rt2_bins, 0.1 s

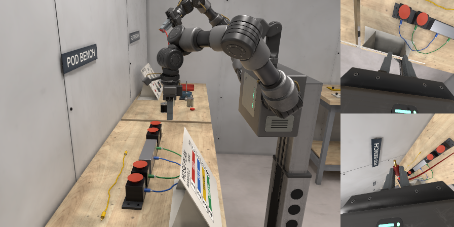R 541 -410 646, 64 45 -62, -41 -48 -78, 13. L 508 295 375, 0 0 -100, -2 -100 0, 28. Base. Camera 518 1307 733, -1 -94 -33, -100 1 0

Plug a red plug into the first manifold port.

0 125 128 126 121 127 136 254 128 128 128 128 128 128 189 128 128 128
